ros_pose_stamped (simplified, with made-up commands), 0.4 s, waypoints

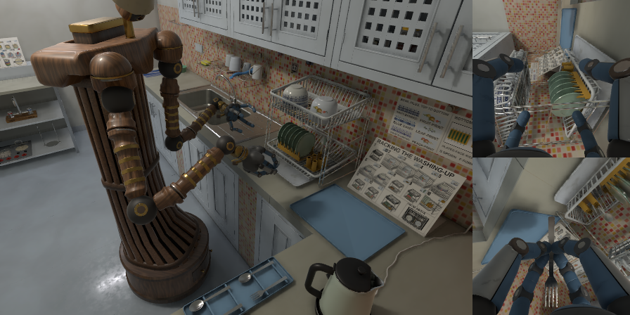R 697 -67 206, 68 42 -60, 47 37 80, 8, tips 0 -12 177, 13 0 176, 2 16 178, -15 -2 178. L 472 403 211, 84 -54 -10, -44 -56 -70, 129, tips 0 74 179, 74 0 179, 0 -75 179, -74 0 179. Base. Camera 799 -1179 980, -20 82 -54, 97 24 0
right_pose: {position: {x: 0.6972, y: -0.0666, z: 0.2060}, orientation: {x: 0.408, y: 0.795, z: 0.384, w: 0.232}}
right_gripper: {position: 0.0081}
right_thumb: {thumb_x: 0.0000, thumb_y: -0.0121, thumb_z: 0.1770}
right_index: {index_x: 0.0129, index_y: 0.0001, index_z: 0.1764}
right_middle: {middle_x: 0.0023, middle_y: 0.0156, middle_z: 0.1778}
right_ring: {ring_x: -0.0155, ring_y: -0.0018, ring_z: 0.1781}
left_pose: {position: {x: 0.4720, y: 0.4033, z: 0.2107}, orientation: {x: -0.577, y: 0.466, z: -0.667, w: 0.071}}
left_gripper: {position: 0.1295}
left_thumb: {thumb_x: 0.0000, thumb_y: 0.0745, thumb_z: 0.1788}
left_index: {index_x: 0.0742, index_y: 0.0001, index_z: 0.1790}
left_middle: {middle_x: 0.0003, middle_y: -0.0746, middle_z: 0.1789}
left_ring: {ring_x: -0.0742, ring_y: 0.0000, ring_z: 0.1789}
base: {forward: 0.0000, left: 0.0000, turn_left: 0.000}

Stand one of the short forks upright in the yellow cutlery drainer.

right_pose: {position: {x: 0.7586, y: 0.0407, z: 0.2021}, orientation: {x: 0.195, y: 0.856, z: 0.381, w: 0.291}}
right_gripper: {position: 0.0000}
right_thumb: {thumb_x: 0.0000, thumb_y: -0.0112, thumb_z: 0.1765}
right_index: {index_x: 0.0111, index_y: -0.0002, index_z: 0.1754}
right_middle: {middle_x: 0.0001, middle_y: 0.0117, middle_z: 0.1758}
right_ring: {ring_x: -0.0105, ring_y: 0.0008, ring_z: 0.1754}
left_pose: {position: {x: 0.4719, y: 0.4036, z: 0.2105}, orientation: {x: -0.577, y: 0.466, z: -0.667, w: 0.071}}
left_gripper: {position: 0.1301}
left_thumb: {thumb_x: 0.0000, thumb_y: 0.0748, thumb_z: 0.1788}
left_index: {index_x: 0.0749, index_y: 0.0001, index_z: 0.1790}
left_middle: {middle_x: 0.0003, middle_y: -0.0750, middle_z: 0.1789}
left_ring: {ring_x: -0.0749, ring_y: 0.0000, ring_z: 0.1789}
base: {forward: 0.0000, left: 0.0001, turn_left: 0.000}
